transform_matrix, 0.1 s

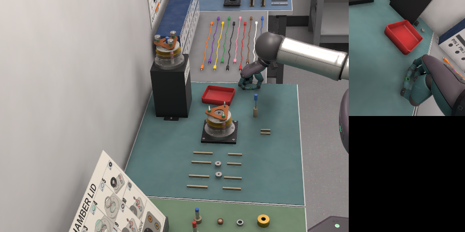R 492 -360 -5, 1 0 -100, 99 15 1, 1, tips 18 34 106, 19 57 107, 7 44 64, -10 41 58, -22 41 52. Base. Camera 308 1378 1180, 23 -77 -60, -97 -23 -8
matrix: -0.154 0.988 0.005 0.492 0.988 0.154 0.003 -0.360 0.002 0.005 -1.000 -0.005; gripper: 0.001; thumb: 0.018 0.034 0.106; index: 0.019 0.057 0.107; middle: 0.007 0.044 0.064; ring: -0.010 0.041 0.058; little: -0.022 0.041 0.052
base: 0.000 0.000 0.000

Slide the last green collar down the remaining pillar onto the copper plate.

matrix: -0.155 0.988 0.003 0.492 0.988 0.155 0.003 -0.360 0.002 0.004 -1.000 -0.002; gripper: 0.000; thumb: 0.018 0.038 0.104; index: 0.020 0.053 0.105; middle: 0.007 0.045 0.062; ring: -0.010 0.041 0.057; little: -0.022 0.042 0.050
